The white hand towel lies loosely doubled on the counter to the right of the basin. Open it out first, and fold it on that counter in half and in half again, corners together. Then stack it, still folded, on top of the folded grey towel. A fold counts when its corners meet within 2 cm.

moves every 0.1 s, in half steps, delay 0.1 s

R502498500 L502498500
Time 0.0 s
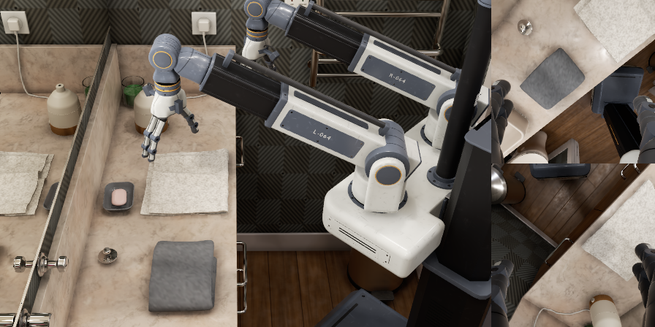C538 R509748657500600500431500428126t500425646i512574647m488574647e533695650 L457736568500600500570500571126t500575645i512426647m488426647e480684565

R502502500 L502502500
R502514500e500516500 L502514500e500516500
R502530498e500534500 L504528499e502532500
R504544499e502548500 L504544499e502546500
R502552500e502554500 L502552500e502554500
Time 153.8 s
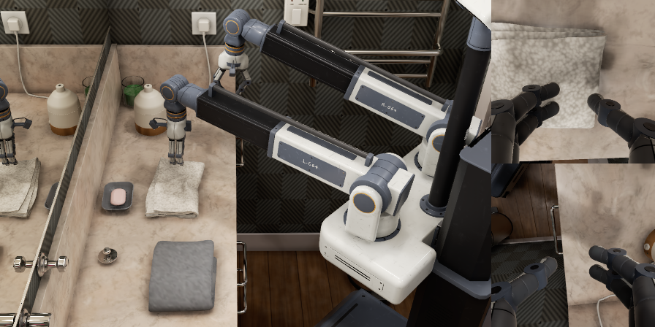C538 R490776688492600504400492498034t500474646i512525647m488525647e517722675 L452811643500600498513502599030t500524646i512478646m488478646e472752630

L502534498
L502528498
L502522500
L502512500
Li500499500m500499500
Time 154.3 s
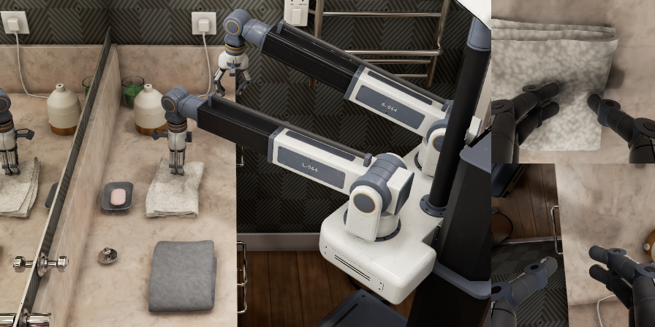C538 R490776688492600504400492498034t500474646i512525647m488525647e517722675 L452819643500600498513502599029t500524645i512478646m488478646e472757630

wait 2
Li500499501m500499501
L500504498500498500500t500496501i500504501m500504501
L501504494
L500504492t500496500i500505500m500505500
L502506492t500494500i500505500m500505500
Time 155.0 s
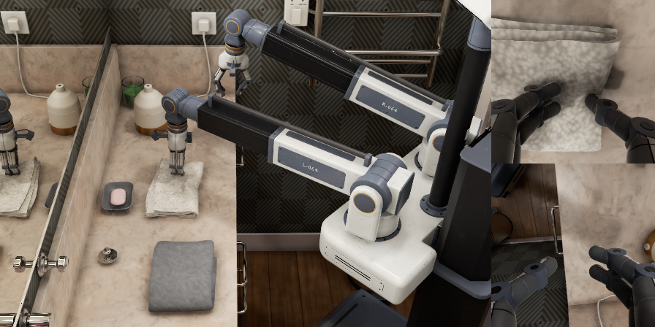C538 R490776688492600504400492498034t500474646i512525647m488525647e517722675 L452819643500600498512502599024t500521646i512480647m488480647e472757630

L502506492i500505500m500505500
L502504492t500495500i500505500m500505500
L500504492498500500500t500494500i500505500m500505500
L500506492t500499500i500505500m500505500
L502506492498500502500i500505500m500505500
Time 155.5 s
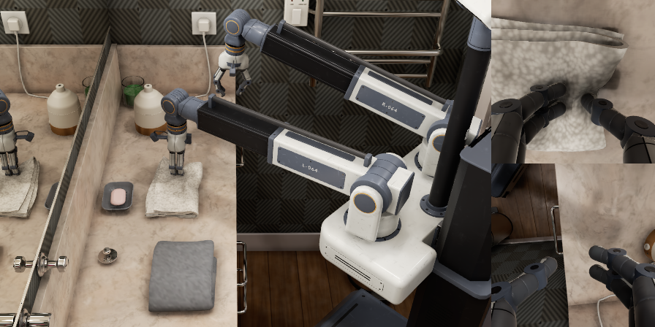C538 R490776688492600504400492498034t500474646i512525647m488525647e517722675 L452818641500600497512503599014t500517646i512486647m488486647e472757628

L502506492496500501500i500505500m500505500
L502506492t500498499i500505500m500505500
Li500505500m500505500
L501506494i500506500m500506500
Lt500497499i500506500m500506500
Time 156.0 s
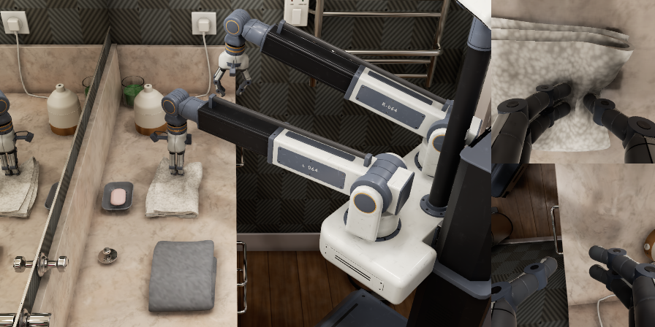C538 R490776688492600504400492498034t500474646i512525647m488525647e517722675 L452818640499600496512504599012t500520646i512490647m488490647e473757628

Lt500497499i500507499m500507499
Lt500497499i500507499m500508499
Lt500491497i500507497m500507497
Lt500478491i500515492m500516492
Lt500467483i500523486m500523486
Lt500466481i500524486m500525485
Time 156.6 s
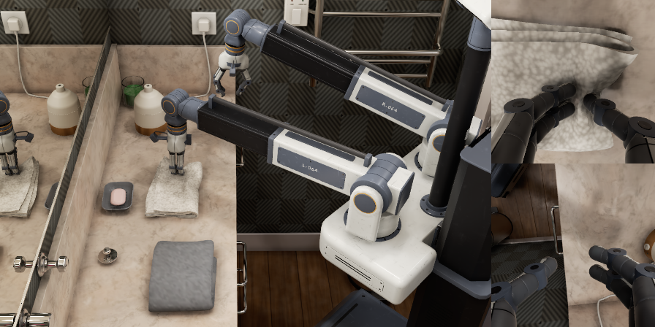C538 R490776688492600504400492498034t500474646i512525647m488525647e517722675 L452819640499600496512504599005t500518645i512496646m488496646e473757628

hold
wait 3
L501484494
L501460488504500499500
L499434477506498499500
L501414467506496499500
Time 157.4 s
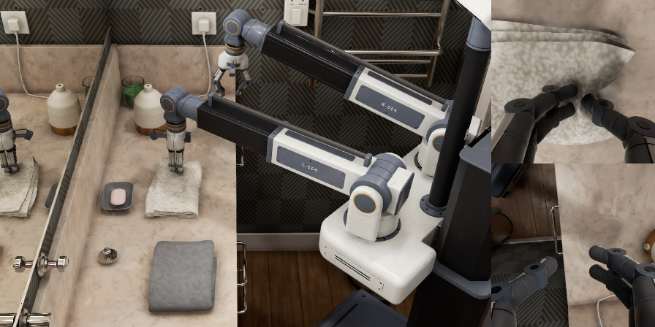C538 R490776688492600504400492498034t500474646i512525647m488525647e517722675 L451812637500600498511502599004t500517645i512497645m488496646e472752625

L501402457504494499500
L503402447502494500500
L501406439500494500500
L501410435500494500500
L501414429500494500500
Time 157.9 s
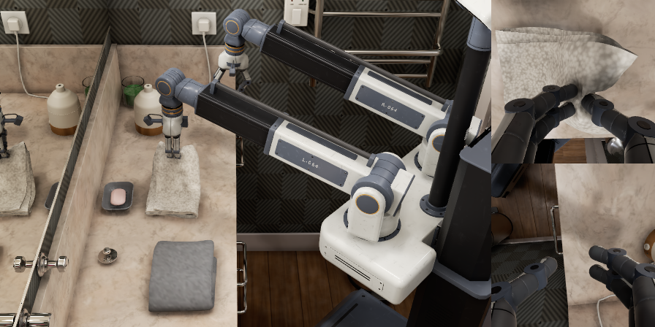C538 R490776688492600504400492498034t500474646i512525647m488525647e517722675 L451788624500600500506500600004t500517645i512497645m488496646e473732612

L504418423500494500500
L503422419500492500500
L503428417498492500500
L505438419498494498500
L506450426500496498500
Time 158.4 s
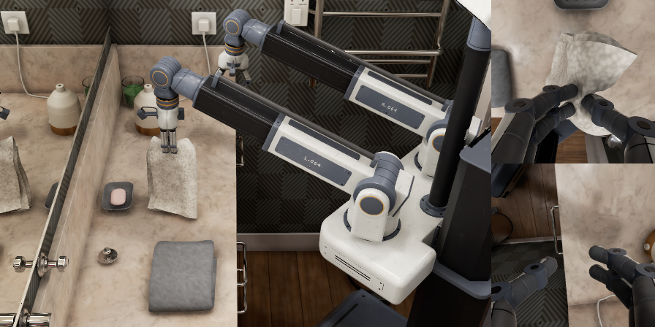C538 R490776688492600504400492498034t500474646i512525647m488525647e517722675 L451770604500600500501500600003t500517645i512497645m488496646e473716595

L504462442500496500500t500469483
L504474460
L502484480498498500500
L502494492
hold
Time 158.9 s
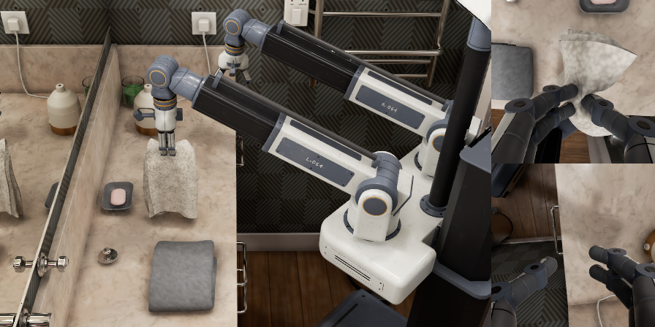C538 R490776688492600504400492498034t500474646i512525647m488525647e517722675 L451764594500600500499500600003t500517645i512497645m488496646e473712587

hold
hold
hold
hold
hold
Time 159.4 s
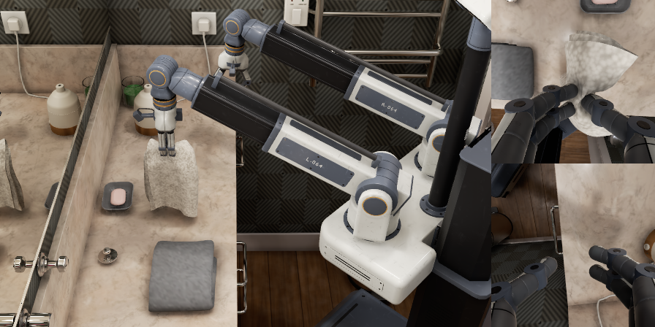C538 R490776688492600504400492498034t500474646i512525647m488525647e517722675 L451764594500600500499500600003t500517645i512497645m488496646e473712587

hold
hold
hold
hold
hold
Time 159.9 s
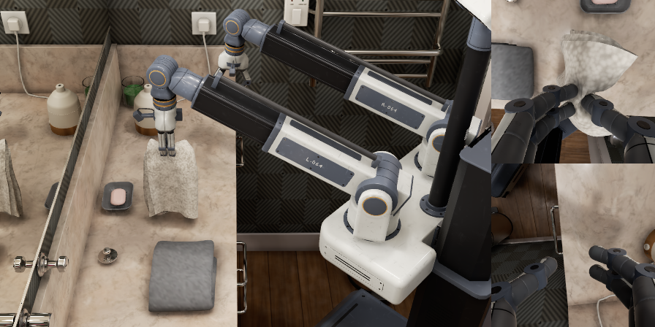C538 R490776688492600504400492498034t500474646i512525647m488525647e517722675 L451764594500600500499500600003t500517645i512497645m488496646e473712587

hold
hold
hold
hold
hold
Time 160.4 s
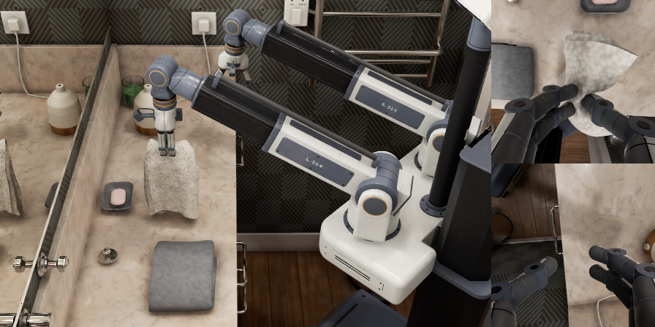C538 R490776688492600504400492498034t500474646i512525647m488525647e517722675 L451764594500600500499500600003t500517645i512497645m488496646e473712587

hold
hold
hold
hold
hold
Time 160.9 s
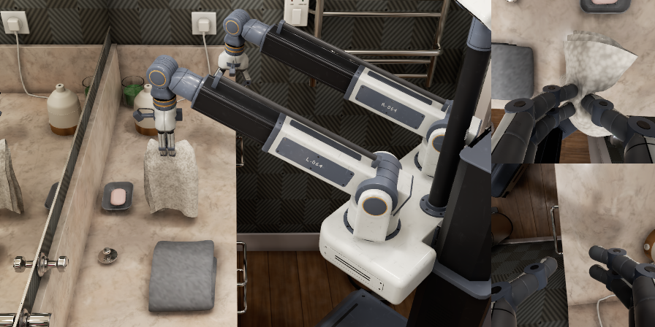C538 R490776688492600504400492498034t500474646i512525647m488525647e517722675 L451764594500600500499500600003t500517645i512497645m488496646e473712587

hold
hold
hold
hold
hold
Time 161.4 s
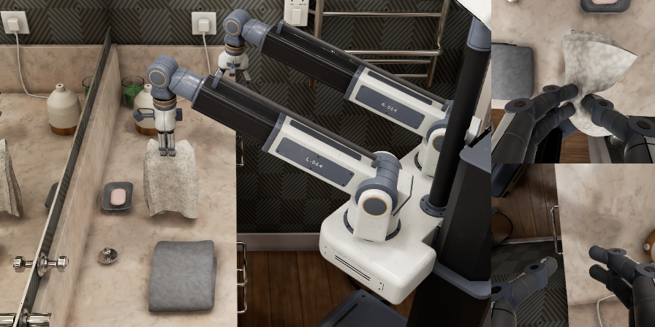C538 R490776688492600504400492498034t500474646i512525647m488525647e517722675 L451764594500600500499500600003t500517645i512497645m488496646e473712587

hold
hold
hold
hold
hold
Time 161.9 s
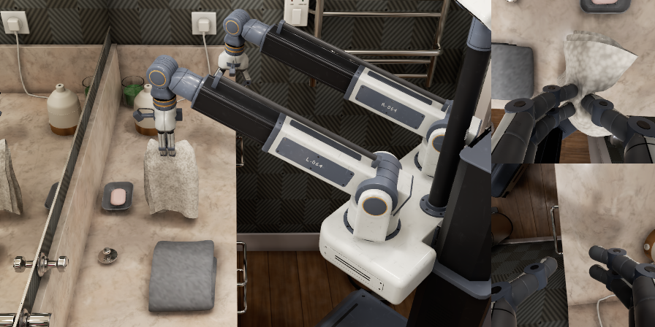C538 R490776688492600504400492498034t500474646i512525647m488525647e517722675 L451764594500600500499500600003t500517645i512497645m488496646e473712587

hold
hold
hold
hold
hold
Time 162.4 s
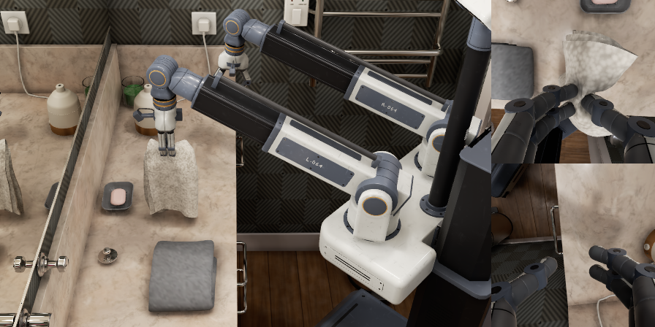C538 R490776688492600504400492498034t500474646i512525647m488525647e517722675 L451764594500600500499500600003t500517645i512497645m488496646e473712587

hold
hold
hold
hold
hold
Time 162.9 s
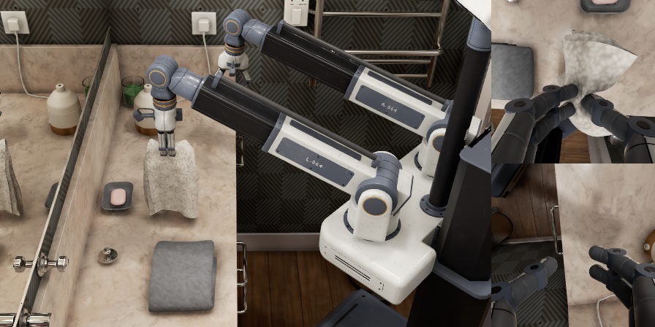C538 R490776688492600504400492498034t500474646i512525647m488525647e517722675 L451764594500600500499500600003t500517645i512497645m488496646e473712587

hold
hold
hold
hold
L504498503
L503508515
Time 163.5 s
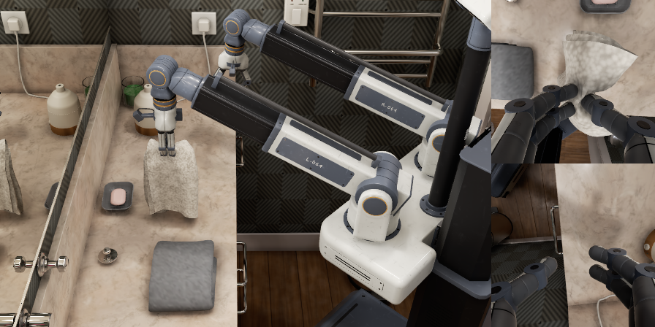C538 R490776688492600504400492498034t500474646i512525647m488525647e517722675 L451764595500600500499500600003t500517645i512497645m488496646e473712588

L502522531
L500534547502498500500
L501542555
L500546557506500501500
L500546559508500502500
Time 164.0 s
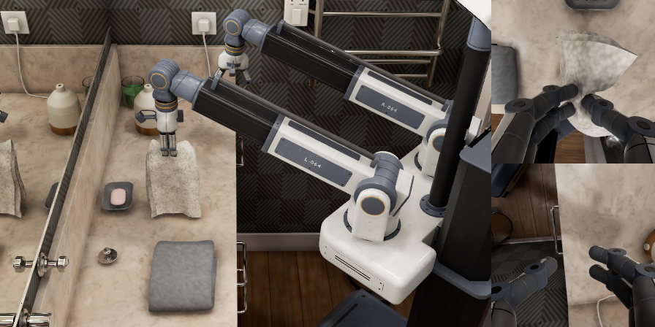C538 R490776688492600504400492498034t500474646i512525647m488525647e517722675 L451773605500600500498500600003t500517645i512497645m488496646e473718594

L498546559508500502500
L498546557508500502500
L498548557512500501500
L500548557514500501500
L499544555512500501500
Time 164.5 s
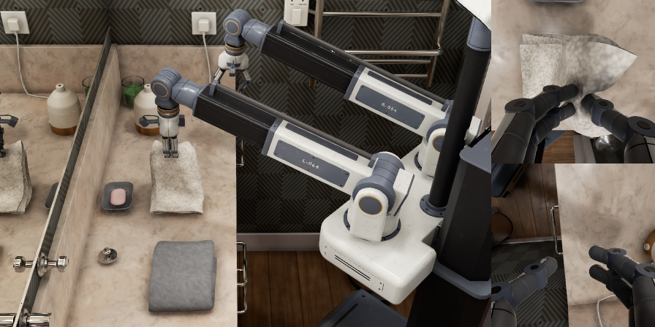C538 R490776688492600504400492498034t500474646i512525647m488525647e517722675 L450787622500600510498490600003t500517645i512497645m488496646e472731605

L499542553512500501500m500523486
L499532545512500501500
L500524531
L501510515504500501500
hold
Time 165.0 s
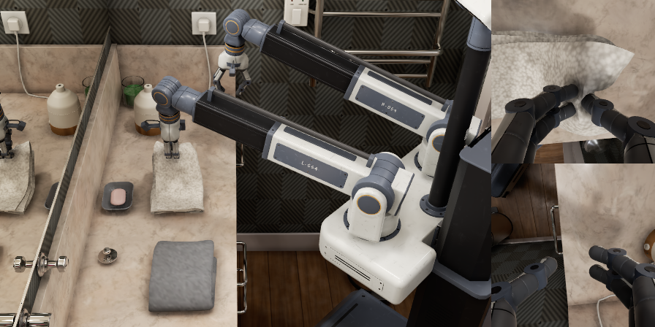C538 R490776688492600504400492498034t500474646i512525647m488525647e517722675 L449796632500599517499483599003t500517645i512497645m488497646e471739610

hold
hold
hold
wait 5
L510480490498496500500
L518462475494490501500
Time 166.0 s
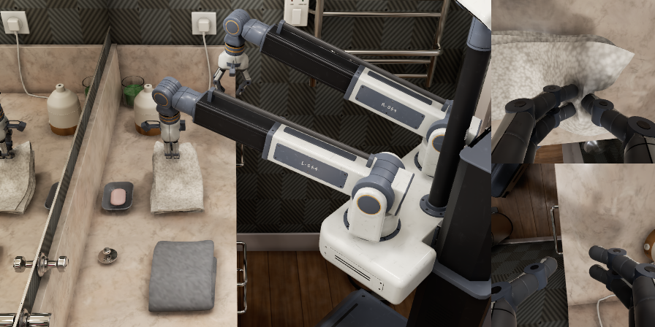C538 R490776688492600504400492498034t500474646i512525647m488525647e517722675 L450795631500599516498484599003t500517645i512497645m488497646e472738610

L527442461492484500500
L533428452488482499500
L536420444486478497500
L539418443486476497500
L539424441488474498500
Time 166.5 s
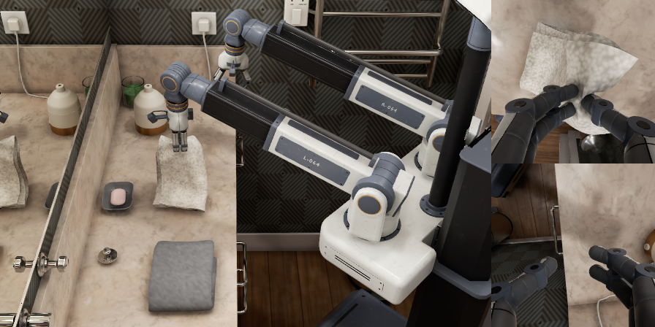C538 R490776688492600504400492498034t500474646i512525647m488525647e517722675 L457777618499600506481494598002t500516645i512498645m488497646e480723604

L537434449490474498500
L523464476493478496500
L506494509495484497500
L489528543500490500500
L479550563504496501500
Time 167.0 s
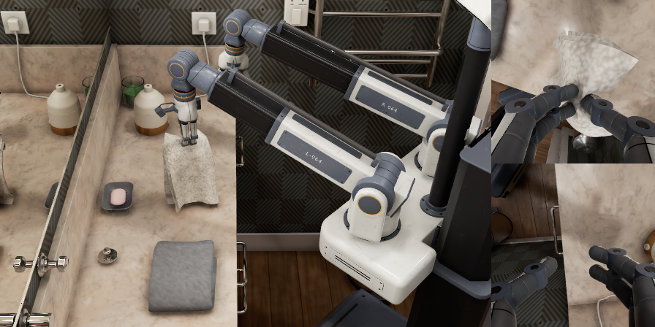C538 R490776688492600504400492498034t500474646i512525647m488525647e517722675 L461772616499600501465499594002t500516645i512498645m488497646e482718604

L475564572507498504500
L472566574511500504500
L473568572515500507500
L472568574517500508500
L475568572517500508500
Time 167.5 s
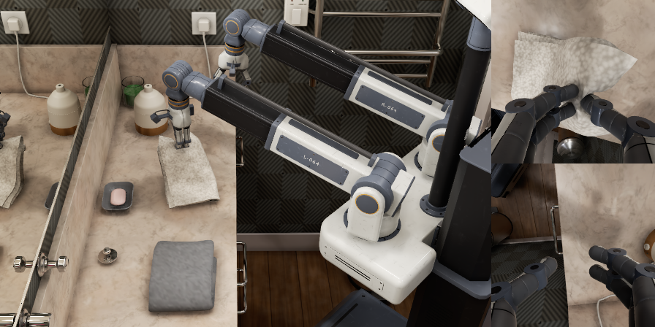C538 R490776688492600504400492498034t500474646i512525647m488525647e517722675 L453790635496599510465489593002t500516645i512498645m488497646e477733616

L475570570519500508500
L477570561521500508500
L481568553523498509500
L485558542521498508500
L489548530517500508500
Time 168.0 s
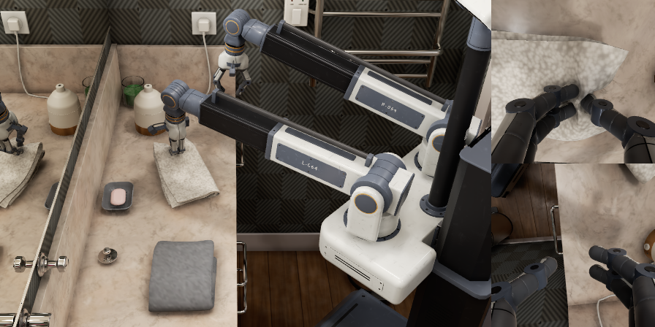C538 R490776688492600504400492498034t500474646i512525647m488525647e517722675 L448808651490596527465472589002t500516645i512498645m488497646e475750621

L493538523515500507500
L494530517513500507500
L498516510
L500502502504500503500
L502496500
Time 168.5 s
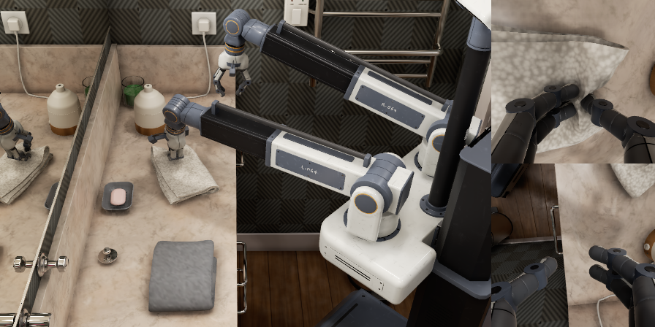C538 R490776688492600504400492498034t500474646i512525647m488525647e517722675 L446815655487593534467463587002t500516645i512498645m488497645e475757621

hold
hold
L502498502i500520488m500522487
L499500504t500479489i500510494m500511493
L499500506t500497497i500490500m500491499
L501498504t500511501i500476502m500477501
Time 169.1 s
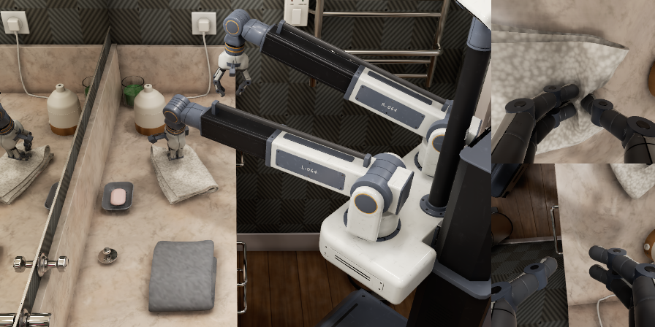C538 R490776688492600504400492498034t500474646i512525647m488525647e517722675 L445815656486593535467463587004t500516644i512496645m488495645e475758621

L501498504t500514501i500474501m500476501
L501498504t500516502i500476501m500478501
L499498504t500507501i500482500m500490501
L499498504t500502500i500487500m500495500
L499498504t500499500
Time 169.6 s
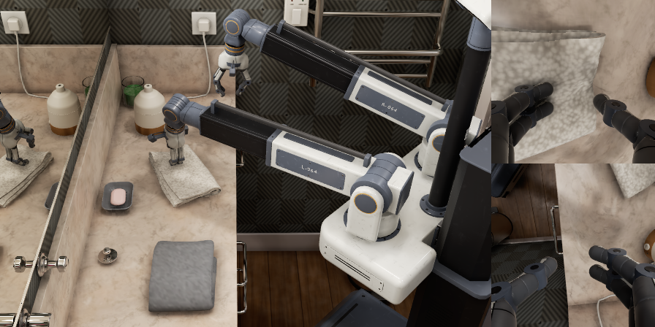C538 R490776688492600504400492498034t500474646i512525647m488525647e517722675 L445815657486593535467463587043t500531646i512470646m488471646e474758622

L501498504m500499500
L501498504i500496501
L501498504i500498501m500501500
Li500499502m500502501
L500500502i500501502
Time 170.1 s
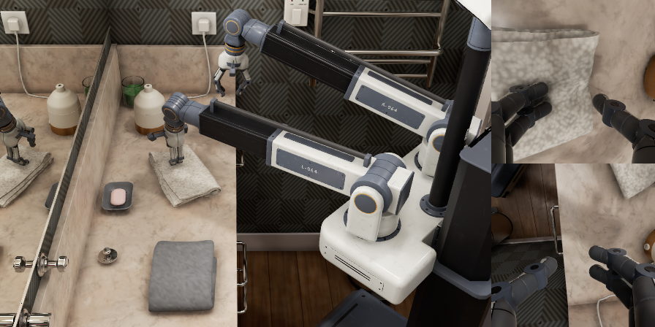C538 R490776688492600504400492498034t500474646i512525647m488525647e517722675 L445815658486593534467463587045t500530646i512466646m488470647e474758624

L500500502i500502501m500503500
Li500502501
Li500502501
Li500502501m500502500
L502494500i500502500
L502476498
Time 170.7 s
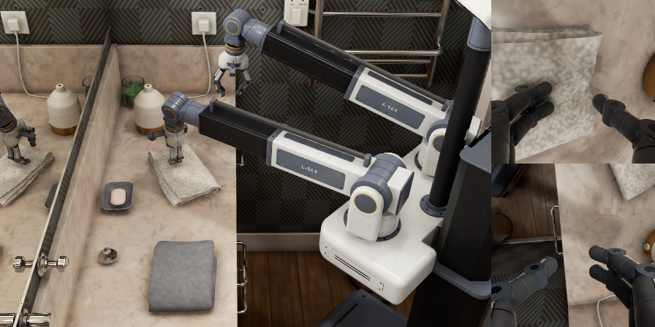C538 R490776688492600504400492498034t500474646i512525647m488525647e517722675 L444815659486593534467463587041t500530646i512470647m488472647e474758624

L505456495498500500500i500501500
L513438476493500496500i500501500m500499500
L526432454485500493500
L535442430475500491500i500501499
L542458417470500488500
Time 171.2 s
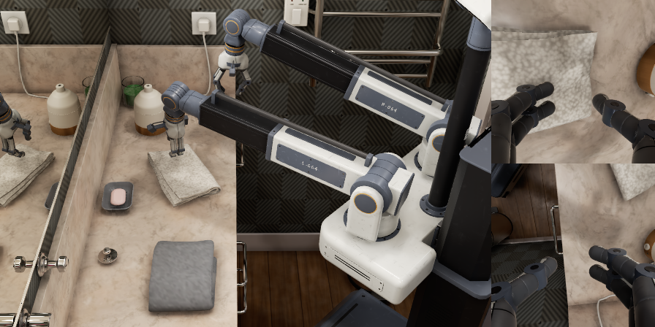C538 R490776688492600504400492498034t500474646i512525647m488525647e517722675 L448803652489596528466470589041t500529646i512472647m488472647e476745621

L546468408466500487500
L548474406468500487500
L547490404474500488500
L543504401481500492500
L538518408
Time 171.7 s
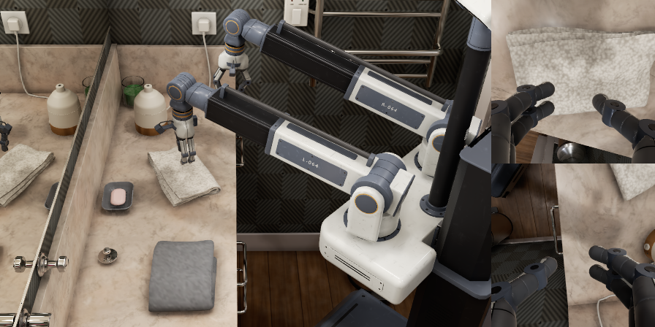C538 R490776688492600504400492498034t500474646i512525647m488525647e517722675 L459798628499600503464497593040t500529646i512472646m488472647e482740612

L533524419
L525522440
L517514459
L508506479
L504500491
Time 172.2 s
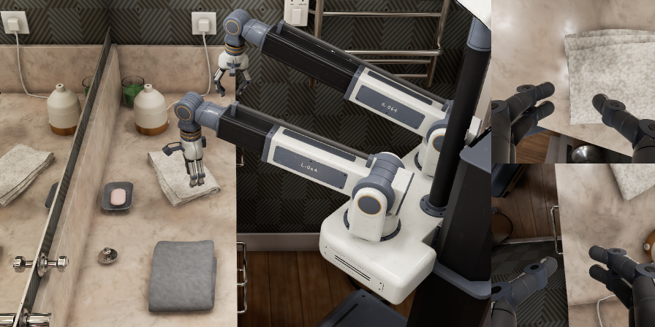C538 R490776688492600504400492498034t500474646i512525647m488525647e517722675 L465803611500600500464500593040t500529646i512472646m488472647e487745600

hold
hold
L507498506498514502500
L512500511496528501500
L518502514493536503500
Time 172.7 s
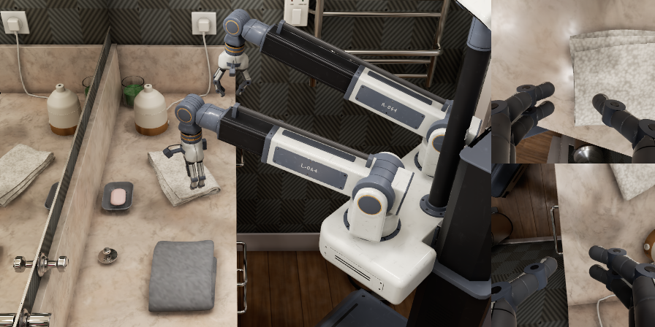C538 R490776688492600504400492498034t500474646i512525647m488525647e517722675 L465803611500600500468500595040t500529646i512472646m488472647e488745600

L518502514493538503500
L518502514493540503500
L518502512493540503500
L519502514493540503500
L518502514493540503500
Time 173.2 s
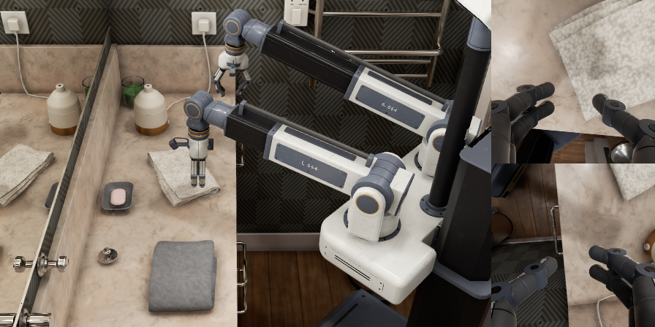C538 R490776688492600504400492498034t500474646i512525647m488525647e517722675 L469804615496600494501506600040t500529646i512472646m488472647e493746605

L518502514493540503500
L518500514493538503500
L518500514493538503500
L518502514493540503500
L518502512493540503500
